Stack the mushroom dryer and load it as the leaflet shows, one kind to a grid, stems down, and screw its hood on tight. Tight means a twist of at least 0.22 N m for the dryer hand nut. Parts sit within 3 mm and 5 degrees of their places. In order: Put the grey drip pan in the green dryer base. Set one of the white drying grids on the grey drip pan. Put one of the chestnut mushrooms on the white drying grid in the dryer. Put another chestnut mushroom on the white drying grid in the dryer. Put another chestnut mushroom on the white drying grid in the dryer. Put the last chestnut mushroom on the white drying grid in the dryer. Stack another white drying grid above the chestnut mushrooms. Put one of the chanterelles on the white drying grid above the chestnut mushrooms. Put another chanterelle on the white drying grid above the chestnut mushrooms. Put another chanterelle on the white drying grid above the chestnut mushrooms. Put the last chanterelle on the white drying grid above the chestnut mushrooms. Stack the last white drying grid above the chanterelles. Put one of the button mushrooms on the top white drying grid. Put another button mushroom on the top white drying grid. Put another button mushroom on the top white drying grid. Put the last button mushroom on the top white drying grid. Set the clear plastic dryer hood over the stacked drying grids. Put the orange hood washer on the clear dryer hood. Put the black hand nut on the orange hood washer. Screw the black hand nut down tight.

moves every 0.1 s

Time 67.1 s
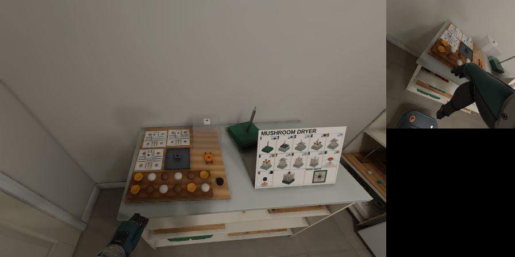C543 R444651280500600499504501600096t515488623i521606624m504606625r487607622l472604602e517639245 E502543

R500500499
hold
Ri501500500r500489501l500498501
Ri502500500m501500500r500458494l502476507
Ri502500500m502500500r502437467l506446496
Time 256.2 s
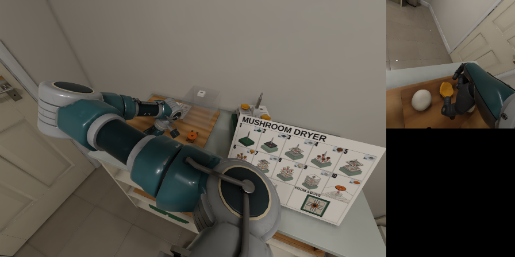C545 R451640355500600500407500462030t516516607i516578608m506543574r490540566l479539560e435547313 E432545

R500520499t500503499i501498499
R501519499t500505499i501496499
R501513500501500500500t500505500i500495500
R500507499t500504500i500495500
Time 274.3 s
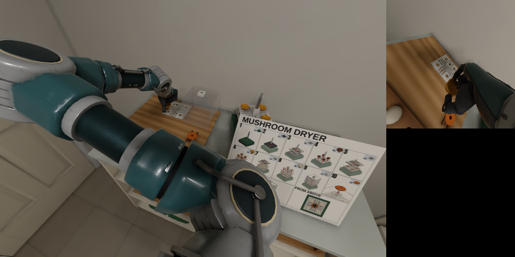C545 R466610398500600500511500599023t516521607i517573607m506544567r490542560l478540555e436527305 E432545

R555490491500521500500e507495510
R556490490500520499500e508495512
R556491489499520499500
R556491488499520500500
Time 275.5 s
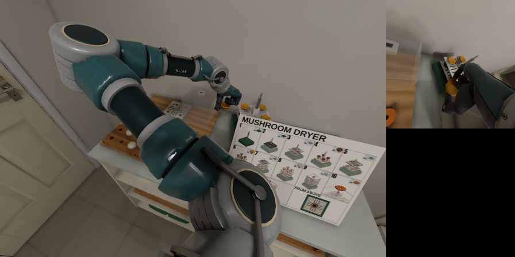C545 R532600385500600500582500557023t516521607i517573607m506544567r490542560l478540555e449527324 E432545

R545497490500521499500
R541498491500520500500
R538500492500520500500
R534501495500520500500
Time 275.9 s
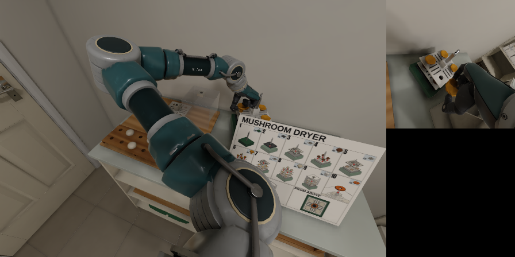C545 R547600383500600500594500534023t516521607i517573607m506544567r490542560l478540555e455535334 E432545

R530504497500520499500t501502499
R526506499500520499500
R521508501500520500500
R515510504500520500500
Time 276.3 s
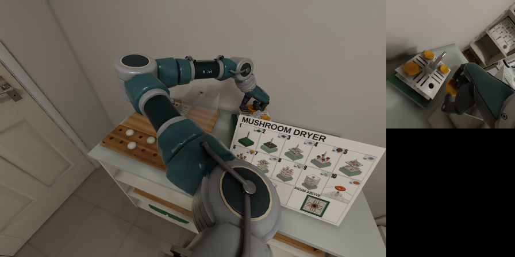C545 R560602382500600500600500503023t517521606i517573607m506544567r490542560l478540555e462546341 E432545

R509513507500520500500
R503515511500520500500e516523511
R499516512500518500500
R497513510500514500500
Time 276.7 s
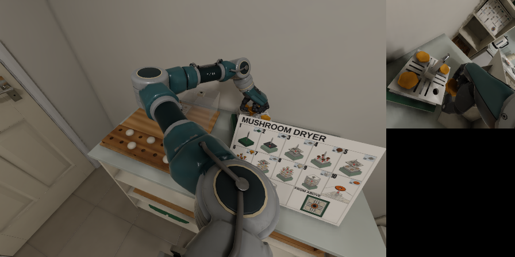C545 R562608387500600500597500476023t517521606i517573607m506544567r490542560l478540555e467555345 E432545

R497509506500509500500t500503500i500497499l501500499
R497504502r500500499
R499501500t500502500
hold
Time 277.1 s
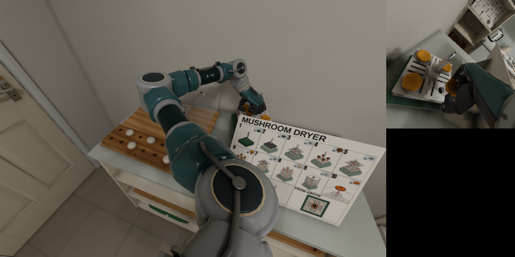C545 R560611389500600499595499468023t517521606i517573607m506544567r490542560l479540554e469558346 E432545

Rr500500501l500500501
hold
R501499498500501500500
R501502499
R501505501
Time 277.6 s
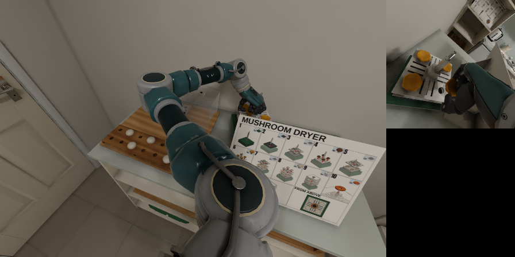C545 R561611389500600499594499467023t517521606i517573607m506544567r490542561l478540555e469558346 E432545

R500511503
R500515503
R501516502
R501514501
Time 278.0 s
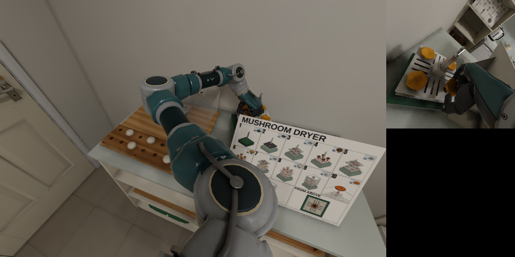C545 R560616390500600499594499467023t517521607i517573607m506544567r490542561l478540555e470561347 E432545

R500511500
R500509499
R500505498
R501502498e502498501
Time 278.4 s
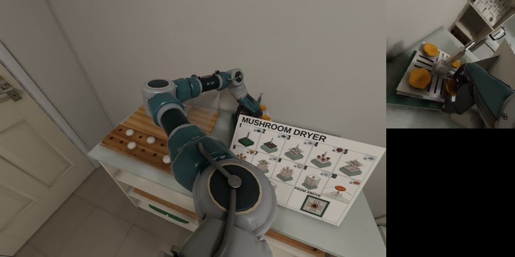C545 R561621391500600499594499467023t517521607i517573607m506544567r490542561l478540555e471563347 E432545

Re502497501
hold
hold
hold
R500499498i500498500
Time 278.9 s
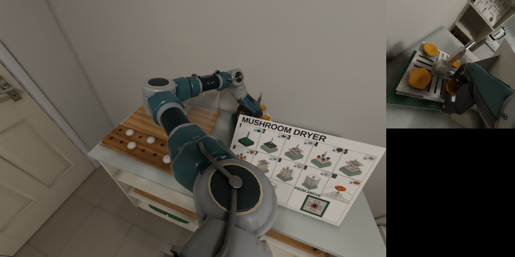C545 R561621391500600499594499467023t517521607i517573607m506544567r490542561l478540555e471562347 E432545

Rt500501500i500499500
Rt500499500i500501500
Rt500498500
Rt500498500i500502500
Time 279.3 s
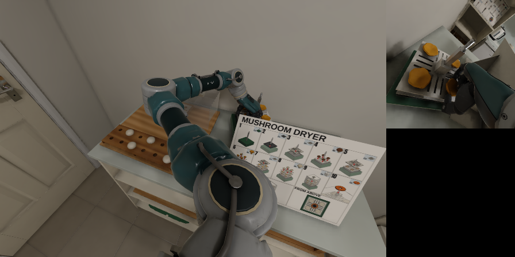C545 R561621391500600499594499467024t517520607i516574608m506544567r490542561l478540555e470562347 E432545

Rt498497500i499503500
Rt499496500i499504500
Rm500500501r500500501l500500501
Rm500500504r500500502l500500502
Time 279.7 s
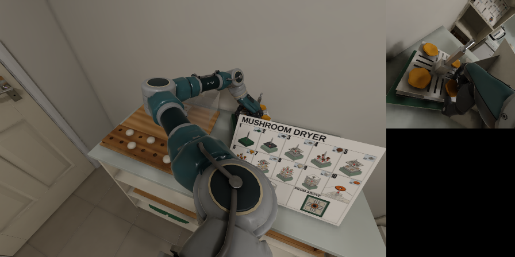C545 R561621391500600499594499467030t516516607i516578607m506544568r490542561l478540555e470562347 E432545

Rm500500505
R501499498m500500504r500500502l500500502
R501495498m500500503r500500502
R500489497501499500500
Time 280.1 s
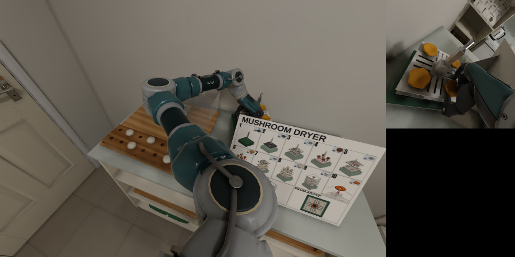C545 R561620390500600499594500467031t516516607i516578607m506544573r490542564l478540558e470562347 E432545

R498481494501497500500r500499501
R498478490500494500500r500499501l501499501
R507483482500489501500
R519490474500484501500r500499501
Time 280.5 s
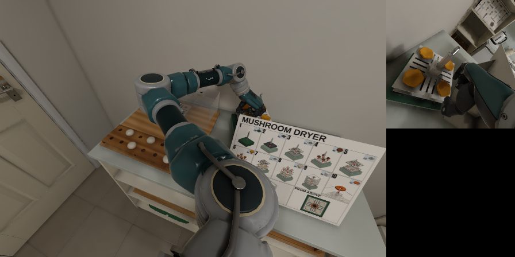C545 R561613387500600500597500475031t516516607i516578607m506544574r490541565l479540559e467557345 E432545

R532492468500480501500l500499501e509471504
R538490467500480500500e519463507
R538490477500480500500
R533493491500480500500
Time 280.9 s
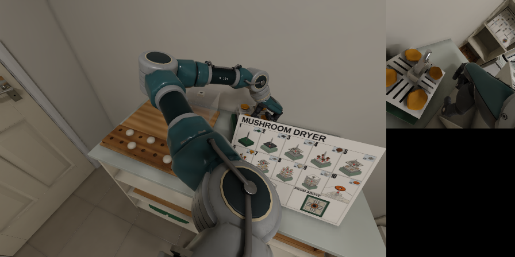C545 R573610377499600500600501499031t516516607i516578607m506544574r490540566l478539560e474543348 E432545

R526498507500479500500
R519503517501479499500
R510505522501480499500
R504506522501482499500
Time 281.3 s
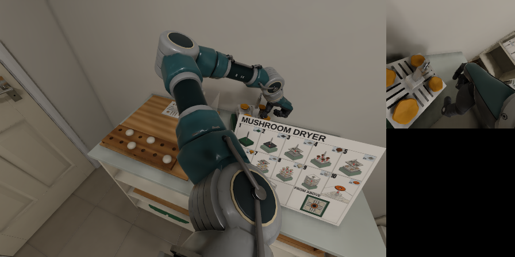C545 R582610381499600500596501528031t516516607i516578607m506544574r490540566l478539560e485535350 E432545

R499505518500486500500
R496504512500491500500
R496502506
R498500501501498500500
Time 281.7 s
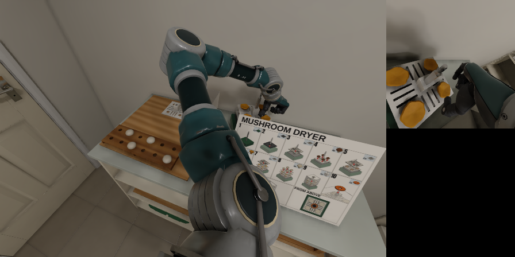C545 R582612388500600500590500544031t516516607i516578607m506544574r490540566l478539560e488534351 E432545

hold
hold
hold
Rt500498504i500503506m500500505
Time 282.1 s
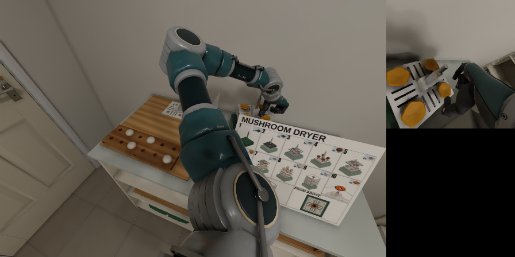C545 R582612388500600500590500545031t516515607i516579608m506544574r490540566l478539560e488533351 E432545

Rt503492512i502512514m499502521
Rt499483516i505522516m498522542
Rt499478511i507521509m500555543
Rt499482504i506510503m501553527
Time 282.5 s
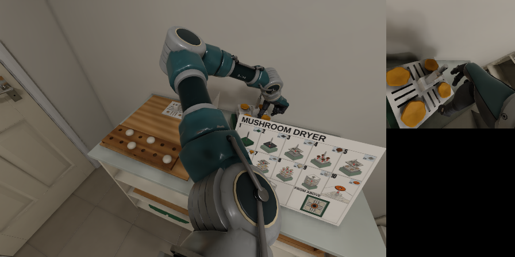C545 R582612388500600500590500545083t516495624i521604625m505580624r490540566l478539560e488534351 E432545

Ri503504500m502535508
Rt499496499m501516500
hold
hold
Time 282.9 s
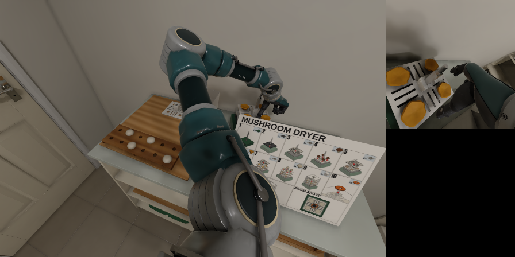C545 R582612388500600500590500545096t516488623i523605624m506605626r490540566l478539560e488534351 E432545

hold
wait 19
R496495495t500511501i500491501m500495499
R490490490t500516501i500485501m500489499
R476483486t500516501i501486501m500488500
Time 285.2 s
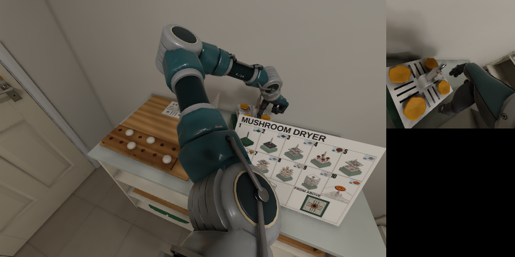C545 R579609386500600500590500545080t515501624i523593625m506598625r490540566l478539560e485532349 E432545

R464479485500498500500t500513500i501488500m500487500
R453479489500494500500t500513500i500489500m500487500
R448482495500491500500t500506500i500489500m500488500e462486476
R446486504499488500500t500505500i500495500m500490500e465487475
